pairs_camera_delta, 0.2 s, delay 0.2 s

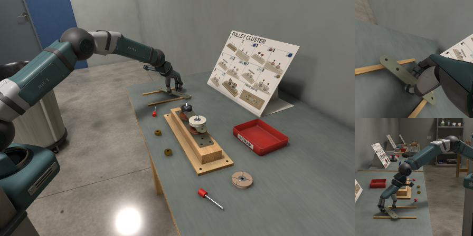R -19 -136 1183, 5 85 52, 65 -43 63, 28, tips 16 25 124, 21 68 125, 5 69 125. Base. Camera 505, -7 -86 -51

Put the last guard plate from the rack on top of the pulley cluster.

position x=-1 y=-17 z=-10 rotation rx=+0.1 ry=-0.1 rz=+0.0 grip=-15 thumb thumb_x=+2 thumb_y=+22 thumb_z=-6 index index_x=+0 index_y=-14 index_z=-4 middle middle_x=+0 middle_y=-8 middle_z=-2 | base forward=+0 left=+0 turn_left=+0.0
